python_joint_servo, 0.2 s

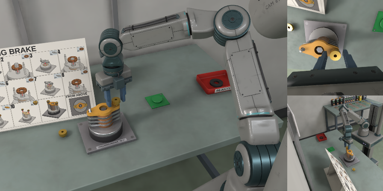R joints 28 49 78 97 -50 76 -121, 533 182 990, 0 0 -100, 2 -100 0, 44. Torso joints 480. Camera -237 526 1657, 68 -40 -61, -52 -86 -1
arm.servo_j([0.486, 0.856, 1.364, 1.702, -0.867, 1.329, -2.110])
arm.gripper.move(0.044)
torso.move(0.480)

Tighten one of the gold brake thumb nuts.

arm.servo_j([0.503, 0.944, 1.460, 1.699, -0.956, 1.405, -2.579])
